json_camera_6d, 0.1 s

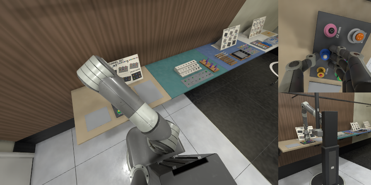R -164 85 952, -1 57 82, 59 67 -46, 32, tips 0 -28 175, 30 24 177, 0 28 179, -30 23 177. Base. Camera 872, 0 -57 -82
{"arm": {"position": [-0.164, 0.085, 0.952], "rotation": [0.809, -0.479, 0.340, 0.587, 0.666, -0.461], "gripper": 0.032, "thumb": [0.000, -0.028, 0.175], "index": [0.030, 0.024, 0.177], "middle": [0.000, 0.028, 0.179], "ring": [-0.030, 0.023, 0.177]}, "base": [0.000, 0.000, 0.000]}

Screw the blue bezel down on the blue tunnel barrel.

{"arm": {"position": [-0.163, 0.085, 0.951], "rotation": [0.738, -0.551, 0.390, 0.675, 0.607, -0.420], "gripper": 0.035, "thumb": [0.000, -0.029, 0.175], "index": [0.030, 0.026, 0.177], "middle": [0.000, 0.028, 0.178], "ring": [-0.030, 0.026, 0.177]}, "base": [0.000, 0.000, 0.000]}
